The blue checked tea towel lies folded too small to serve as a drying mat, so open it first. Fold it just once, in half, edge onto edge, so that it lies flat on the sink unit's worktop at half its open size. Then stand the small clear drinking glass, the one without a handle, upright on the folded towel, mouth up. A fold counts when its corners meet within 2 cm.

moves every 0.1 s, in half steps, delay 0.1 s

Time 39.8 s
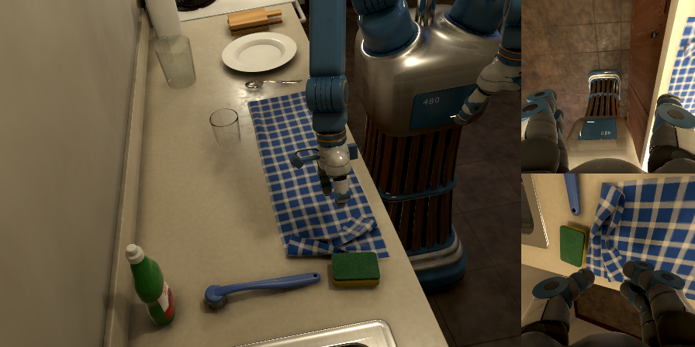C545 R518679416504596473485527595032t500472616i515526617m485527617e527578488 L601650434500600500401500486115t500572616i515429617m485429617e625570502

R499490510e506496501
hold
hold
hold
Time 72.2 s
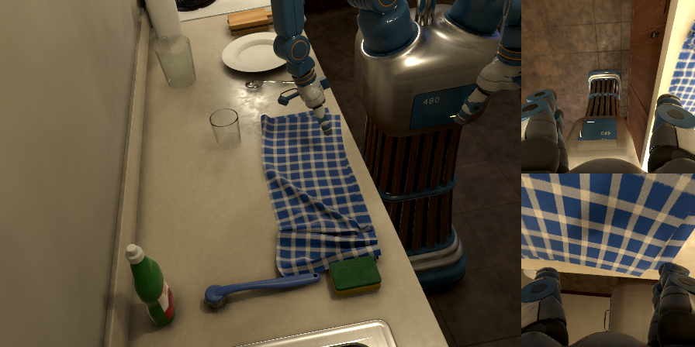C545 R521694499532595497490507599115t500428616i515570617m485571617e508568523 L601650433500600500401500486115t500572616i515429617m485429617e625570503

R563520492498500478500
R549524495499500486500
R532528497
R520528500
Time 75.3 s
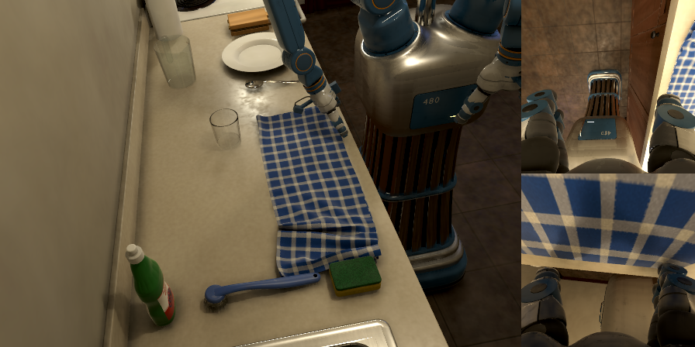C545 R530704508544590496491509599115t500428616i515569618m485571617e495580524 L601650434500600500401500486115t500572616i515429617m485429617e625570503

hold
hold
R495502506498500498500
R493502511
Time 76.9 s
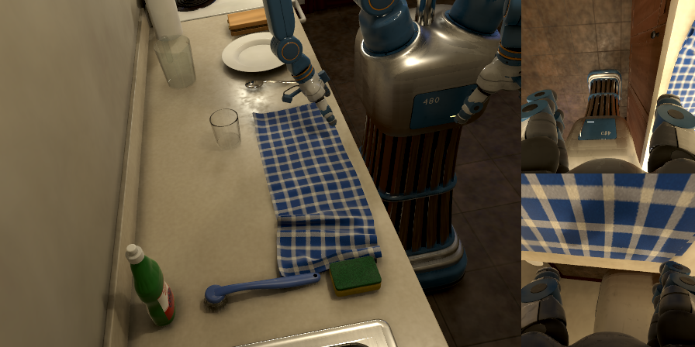C545 R523697513543590496491509599115t500428616i517571617m485571617e500573531 L601650434500600500401500486115t500572616i515429617m485429617e625570503

R427484481503498530500
R421488481503498532500
R418488478503498534500
R425488481503498530500
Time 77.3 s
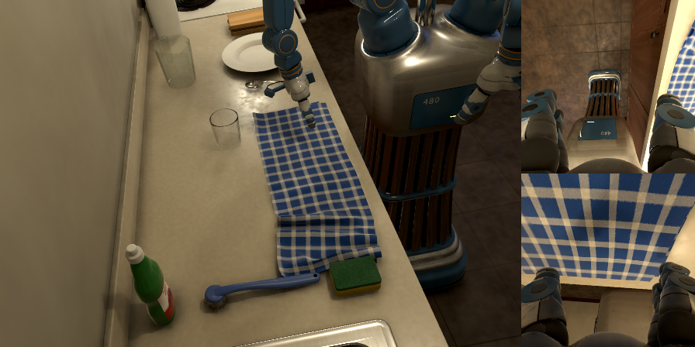C545 R507694508522598499488504599115t500428616i516571617m485571617e508567528 L601650434500600500401500486115t500572616i515429617m485429617e625570503

R455492488502498518500
hold
hold
R500500502
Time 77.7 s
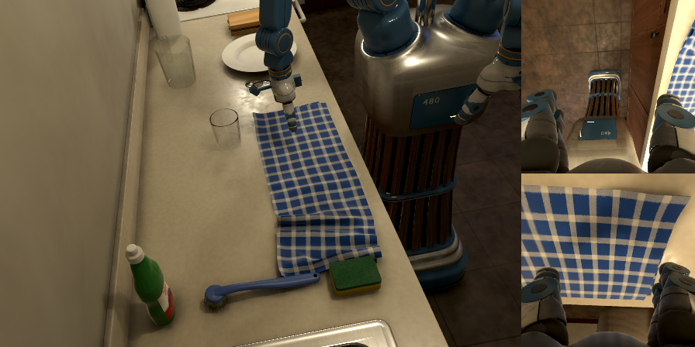C545 R496692506507600501486500599115t500428616i516571617m485571617e511565525 L601650433500600500401500486115t500572616i515429617m485429617e625570503

R500504502500500502500
R498526502501500506500
R494548503501500508500
R492554503499500508500
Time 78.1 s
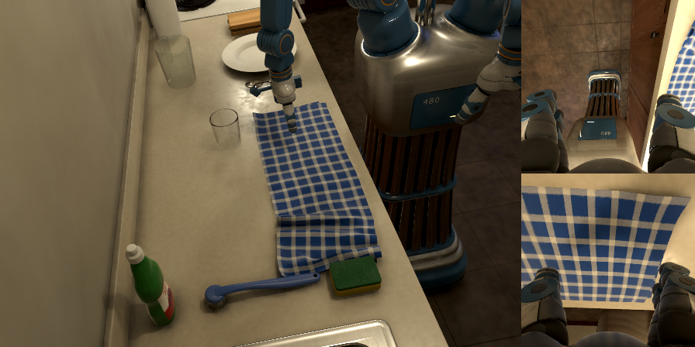C545 R496694506505600501486499599115t500428616i516571617m485571617e510567523 L601650434500600500401500486115t500572616i515429617m485429617e625570503

R494548503499500508500
R496538504
R498528502
R498516502
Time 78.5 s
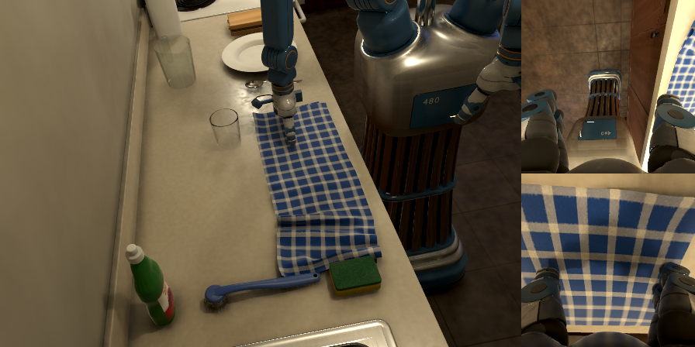C545 R495705506501600501486499599115t500428616i516571617m485571617e505575514 L601650433500600500401500486115t500572616i515429617m485429617e625570503

hold
hold
hold
R500502504
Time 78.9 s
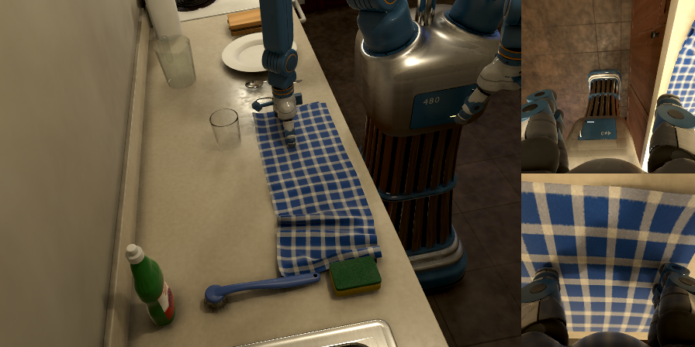C545 R495707507500600501486499599115t500428615i515571617m485571617e504576513 L602650434500600500401500486115t500572616i515429617m485429617e625570503

R499502510i500499500
R496502520
R495502530
R492502541t500502501
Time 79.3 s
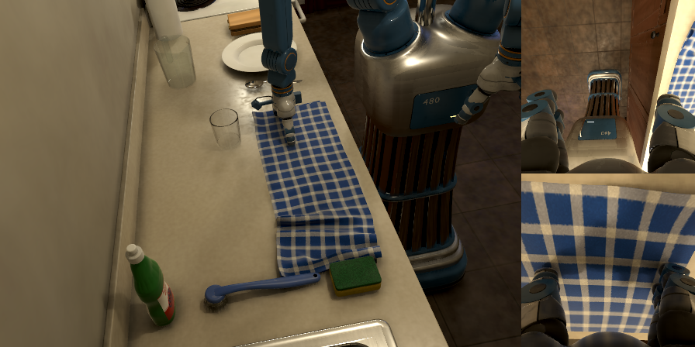C545 R494707509500600501486499599115t500427615i515570617m485570617e503576514 L602650433500600500401500486115t500572616i515429617m485429617e625570503

R492502547
R491502551i499500501m500500501
R491502551t500503502
R493502550
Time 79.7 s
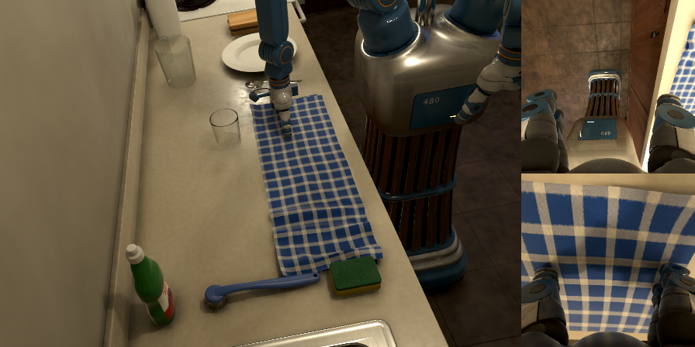C545 R492707519500600501486499599115t500427615i515571617m485571618e501576520 L601650433500600500401500486115t500572616i515429617m485429617e625570502

R494502546
R495502536
R496502522m500500499
R497502512
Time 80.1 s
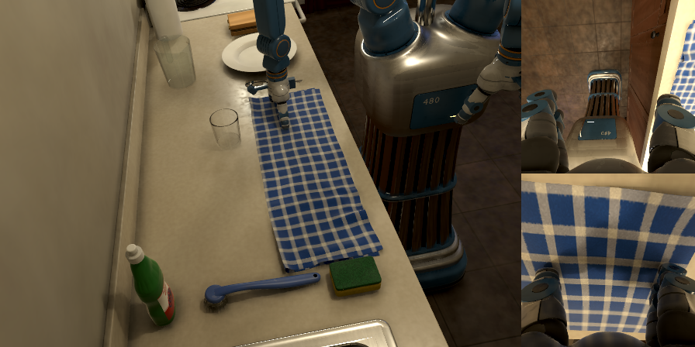C545 R491707527500600501486499599115t500428615i515570618m485570618e498576527 L601650434500600500401500486115t500572616i515429617m485429617e625570502

R500500504t500503501i501501499
R500488502m501501499
R498474502i501501499
R494466503t500499500m500501500
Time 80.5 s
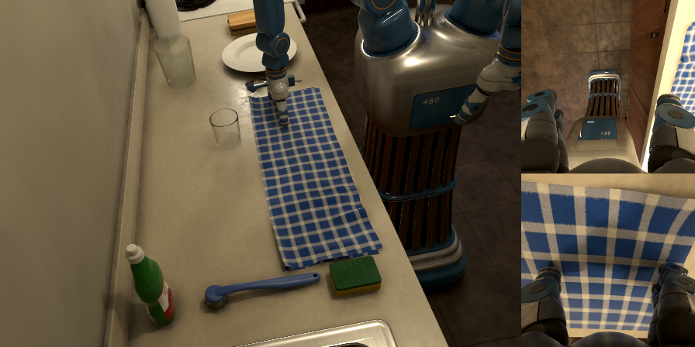C545 R491705528500600501486499599115t500430616i515570618m485570617e499575529 L601650433500600500401500486115t500572616i515429617m485429617e625570503

R488466503t500498499
R475468506
R465470509e512484545
R455470510498500500500t500499500
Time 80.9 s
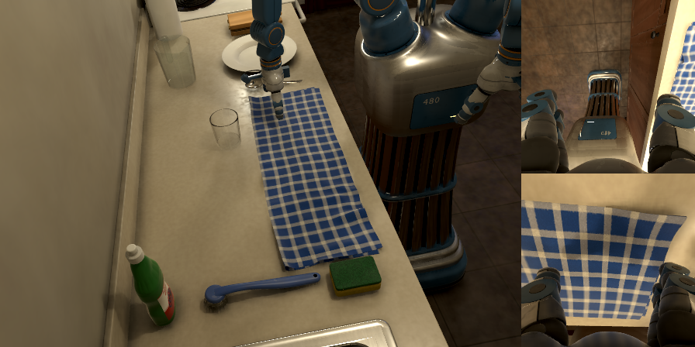C545 R487698529500600501486499599115t500429616i515571617m485571617e503569535 L601650433500600500401500486115t500572616i515429617m485429617e625570503

R453472512
R471484507498500500500
hold
hold
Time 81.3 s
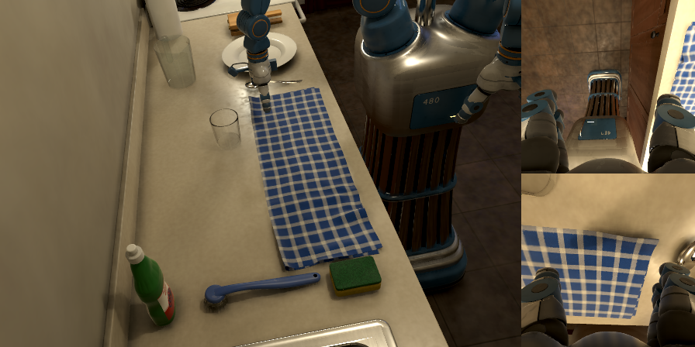C545 R479693531500600500486500599115t500428616i516571617m485571617e505567542 L601650434500600500401500486115t500572616i515429617m485429617e625570503

hold
R496510496495500493500
R493522491491500485500
R493526489490502481500
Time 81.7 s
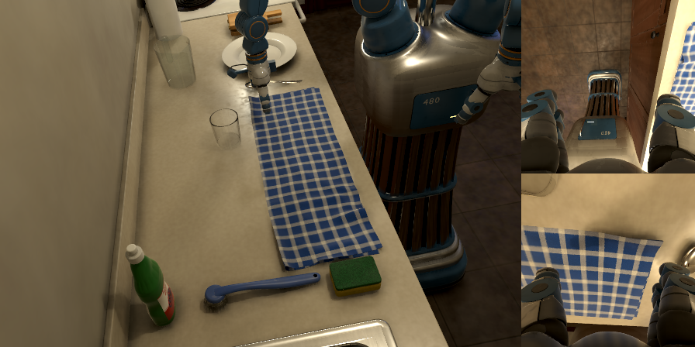C545 R479695530504600498486503599115t500428616i515571617m485571617e504568544 L602650433500600500401500486115t500572616i515429617m485429617e625570503

R491526487490502483500
R487522491493500491500
R484520497
R482516498
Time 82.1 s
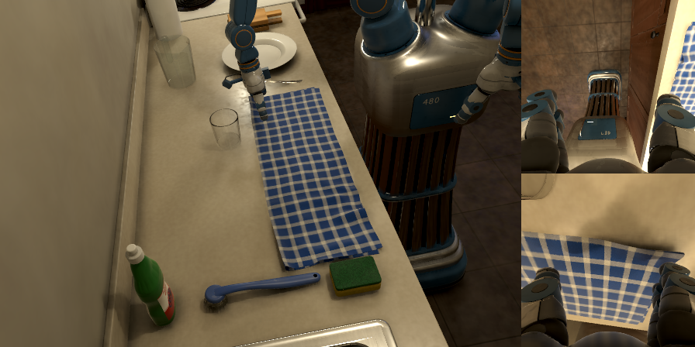C545 R476700528513599491488510599115t500428616i516571617m485571617e496575549 L601650434500600500401500486115t500572616i515429617m485429617e625570503

R482512498
R482510498
R484510499
R486508499
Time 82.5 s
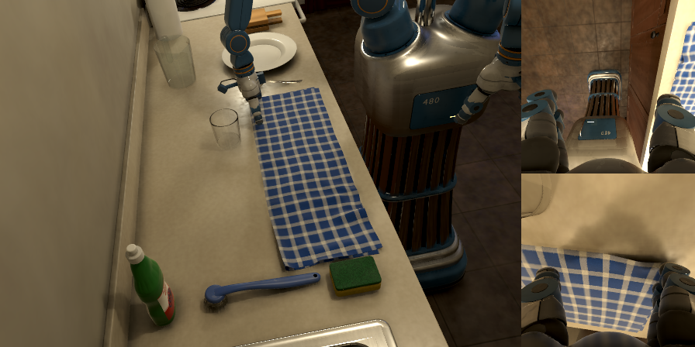C545 R472703528513599492488510599115t500428616i516571617m485571617e493579549 L601650434500600500401500486115t500572616i515429617m485429617e625570503

R488508499
R492504499
R496498500
R502482500
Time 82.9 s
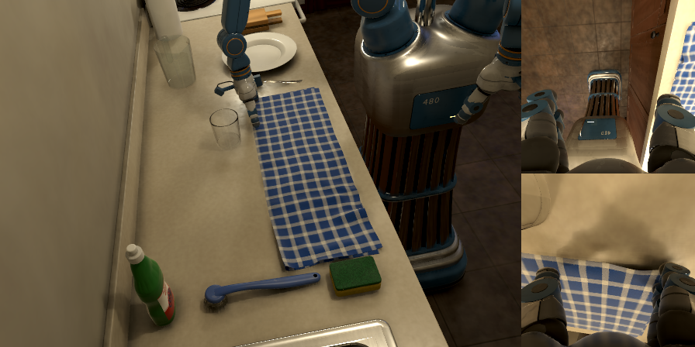C545 R470705527513599491487510599115t500428616i516571617m485571617e492581549 L601650434500600500401500486115t500572616i515429617m485429617e625570503

R506468503
R516462505502500504500
R526462506505500509500
R539462510511500515500
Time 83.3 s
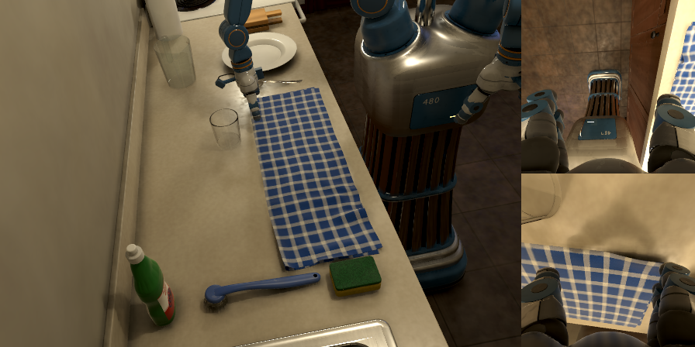C545 R472698528511599493487509599115t500428616i516571617m485571617e496576548 L601650434500600500401500486115t500572616i515429617m485429617e625570503

R543466512514498521500
R529478509
R510492503504500504500
hold
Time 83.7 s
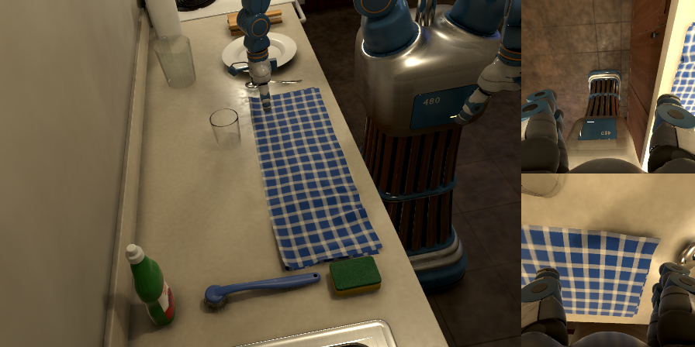C545 R480692530500600500486500599115t500428616i516571617m485571617e506566542 L602650433500600500401500486115t500572616i515429617m485429617e625570503

hold
R517482463
R535464429
R538460415
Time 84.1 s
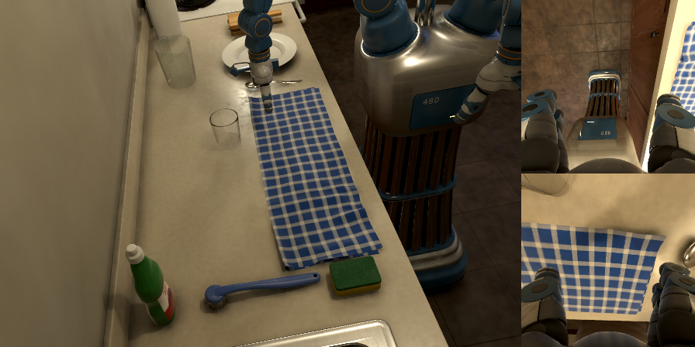C545 R482689524500600500486500599115t500428616i516571617m485571617e508565540 L601650434500600500401500486115t500572616i515429617m485429617e625570503

R536464415
R528472414498500500500e513492487
R522480412496500500500
R515488409494500497500
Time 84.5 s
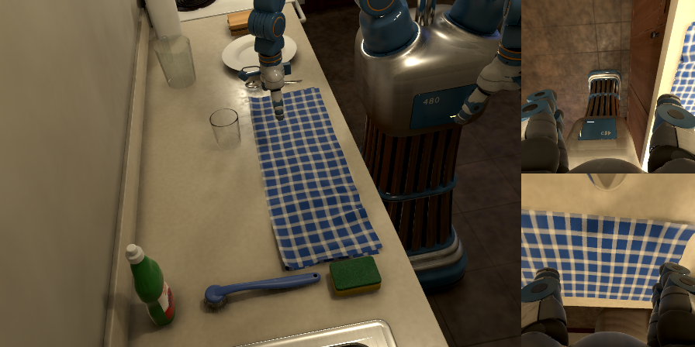C545 R489682505499600500486500599115t500428616i516571617m485571617e514561535 L601650434500600500401500486115t500572616i515429617m485429617e625570503

R511494403494500497500
R507500400494500499500
R507502400494500499500
R507500402494500499500
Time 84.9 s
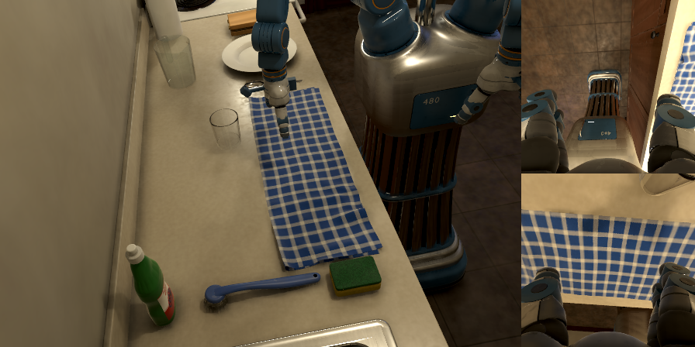C545 R491681483501600496486504599115t500428616i516571617m485571617e511564529 L601650433500600500401500486115t500572616i515429617m485429617e625570503

R505500402492500499500
R505502402492500499500e475536462
R505502402494500499500
R505500402494500499500
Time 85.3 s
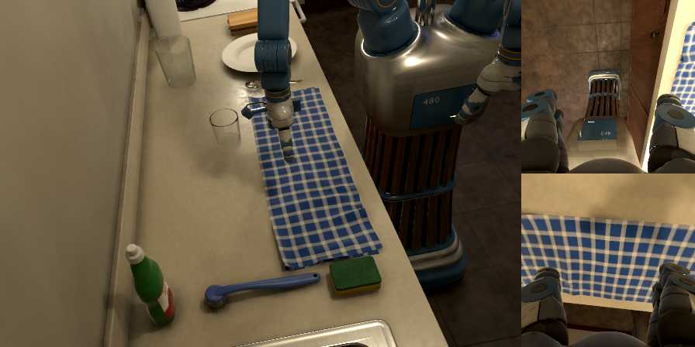C545 R492681461501600491486509599115t500428616i516571617m485571617e506571520 L601650433500600500401500486115t500572616i515429617m485429617e625570503

R507500400494500499500
R507500402494500499500e503536442
R505500402492500499500e514532437
R505500402492500499500e512538439
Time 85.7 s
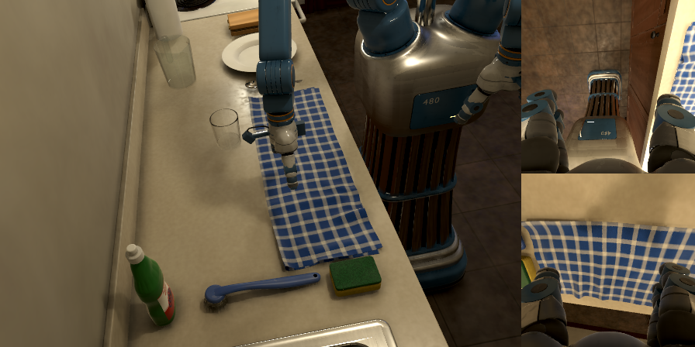C545 R494682439502599487487513598115t500428616i516571617m485571617e504580508 L601650433500600500401500486115t500572616i515429617m485429617e625570503

R507500402494500501500e507546442
R505502402494500501500
R505500400492500499500
R507500402492500499500
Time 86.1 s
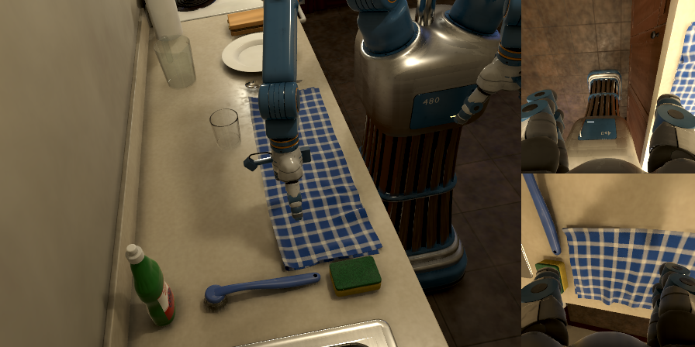C545 R495682417503599483487517598115t500428616i516571617m485571617e506590494 L601650433500600500401500486115t500572616i515429617m485429617e625570503

R506500410494500499500
R503500446
R500500484
hold
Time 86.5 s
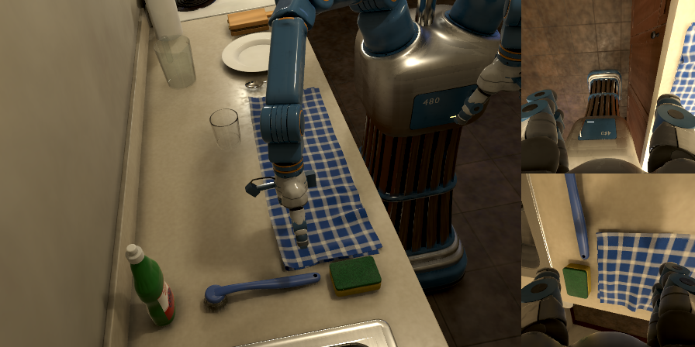C545 R496682401503598480487520597115t500428616i516571617m485571617e510602483 L601650433500600500401500486115t500572616i515429617m485429617e625570503

hold
hold
hold
R539504488499492494500
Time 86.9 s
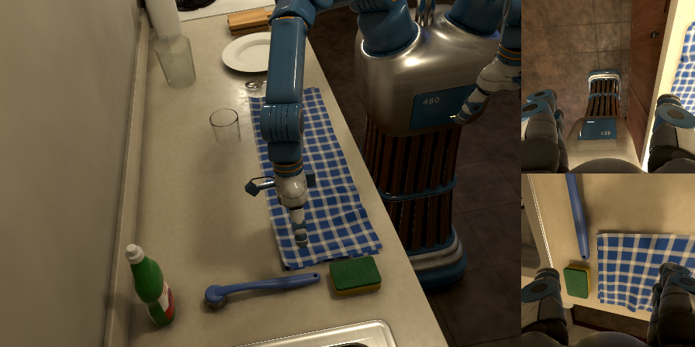C545 R496682401503598480487520597115t500428616i516571617m485571617e510602483 L601650433500600500401500486115t500572616i515429617m485429617e625570503

R580508477497484488500
R597512475497480486500e511516485
R597512475497480486500e512520483
R591512476497482486500e518522480
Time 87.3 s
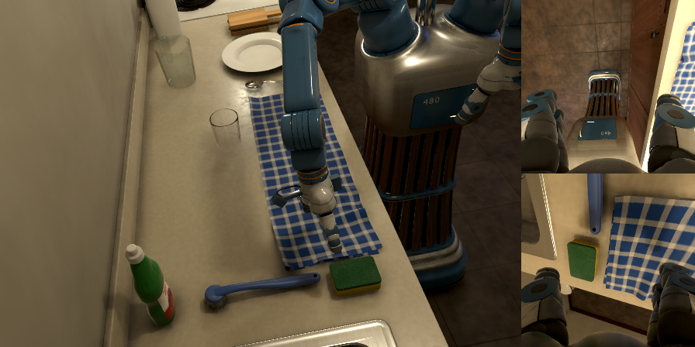C545 R513684396514597479477524594115t500428616i516571617m485571617e513604480 L602650433500600500401500486115t500572616i515429617m485429617e625570503

R593510477497482486500e520526478
R593512477498480484500e522532476
R584516480497482486500e522532476
R576524483497488490500
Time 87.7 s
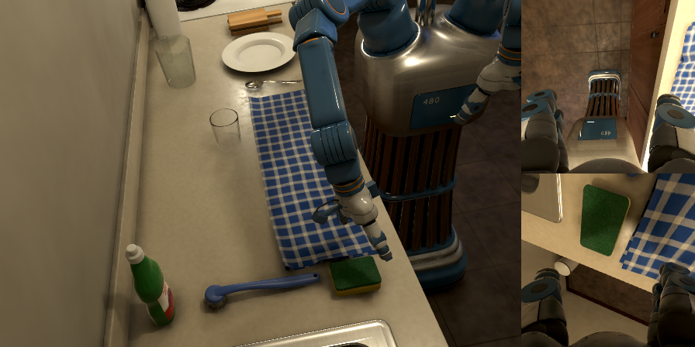C545 R533687391528594481467528590115t500428616i516571617m485571617e517610475 L601650433500600500401500486115t500572616i515429617m485429617e625570503

R568530486499494494500
R559536491
R551536495
R530522497
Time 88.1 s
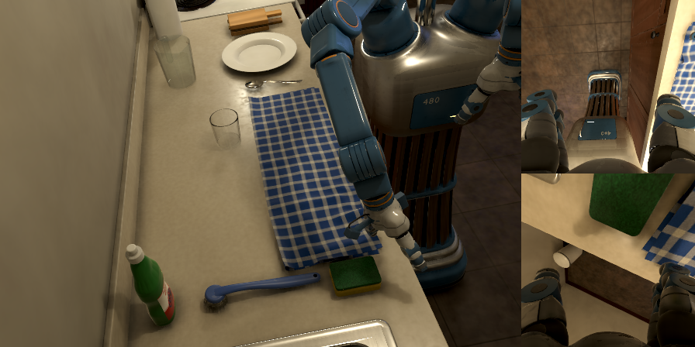C545 R547695388532593482464530588115t500428616i516571617m485571617e523616471 L601650433500600500401500486115t500572616i515429617m485429617e625570503

R508506501
hold
hold
hold
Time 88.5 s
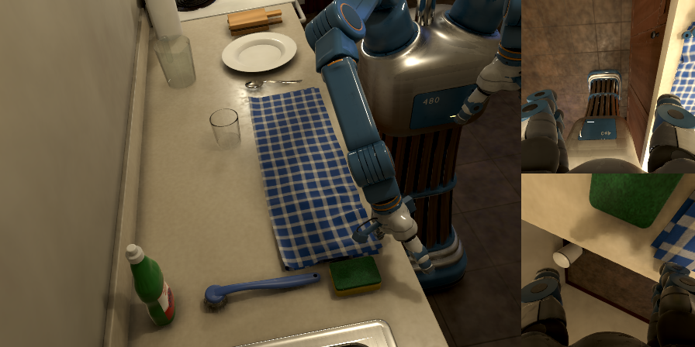C545 R550696388532593481464530588115t500428616i516571617m485571617e525617470 L601650434500600500401500486115t500572616i515429617m485429617e625570503

hold
R502512498
R502524498
R502524498
R500514500
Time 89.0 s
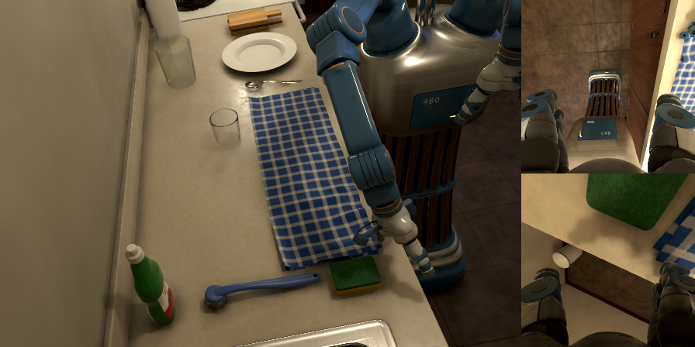C545 R550699388532593481464530588115t500428616i516571617m485571617e526619469 L601650434500600500401500486115t500572616i515429617m485429617e625570502

R500506502
R500502502
hold
Ri500499500
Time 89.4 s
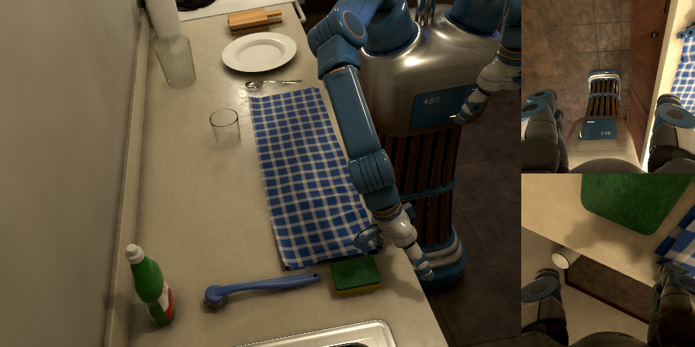C545 R550701387532593481464530588115t500428616i515571617m485571617e526620469 L601650434500600500401500486115t500572616i515429617m485429617e625570503

hold
R500502500i500499501
R500502498
R499502492i500499501
R499502488
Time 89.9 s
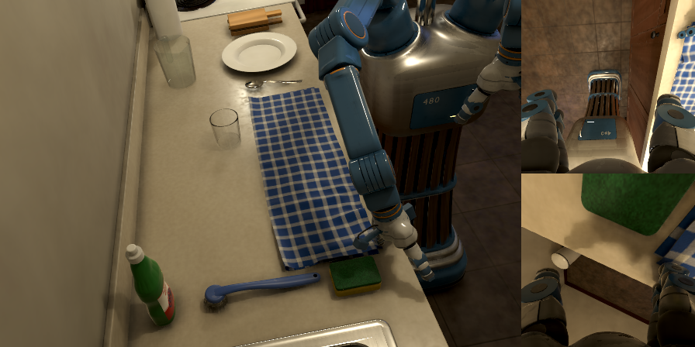C545 R550701387532593482464530588115t500428616i515571617m485571617e526621468 L601650434500600500401500486115t500572616i515429617m485429617e625570502

R497500486
R497500488
R499500492
R500498496i501497501
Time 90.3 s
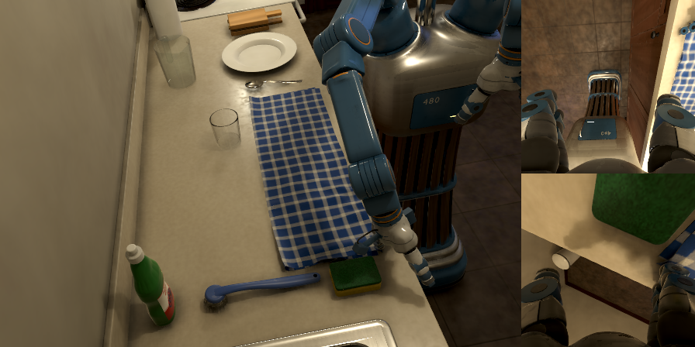C545 R549701384532593482464530588115t500428616i514572617m485571617e529624467 L601650433500600500401500486115t500572616i515429617m485429617e625570503

R500480500
R498462502i501497501
R487456505i501500500
R477460510500502502500i500501499
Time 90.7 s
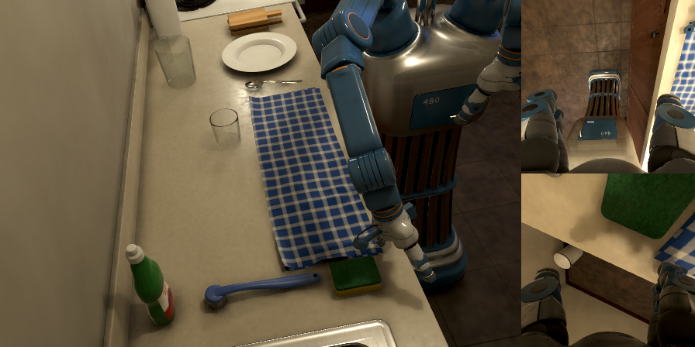C545 R549696384532593481464530588115t500428616i515569618m485571617e528621467 L601650433500600500401500486115t500572616i515429617m485429617e625570503

R458466516499504506500i500502499
R442474523501506510500e468464523
R431480530501508512500
R425482531501508512500
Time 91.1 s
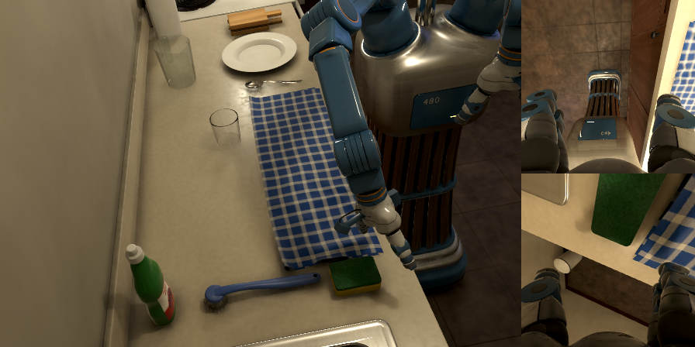C545 R539689388526595480466528590115t500428616i515570617m485571617e523613471 L601650433500600500401500486115t500572616i515429617m485429617e625570502

R421482533501508512500
R419482533503510512500
R421482533503510512500
R421484533501508512500
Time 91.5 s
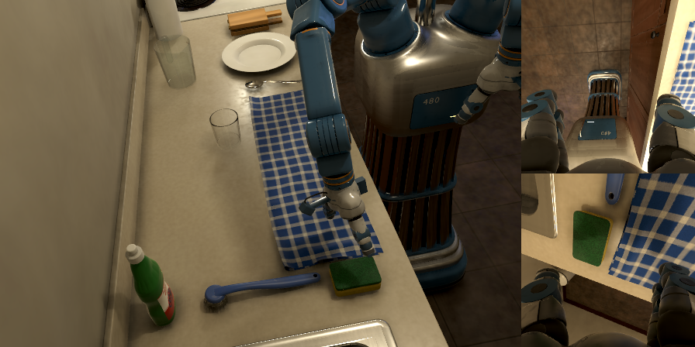C545 R521685395516597480470524592115t500428616i515570617m485571617e516605478 L601650433500600500401500486115t500572616i515429617m485429617e625570502

R423484533501508512500e475478528
R427484529501508510500e478484524
R454490518501504506500e489490513
Re498496504
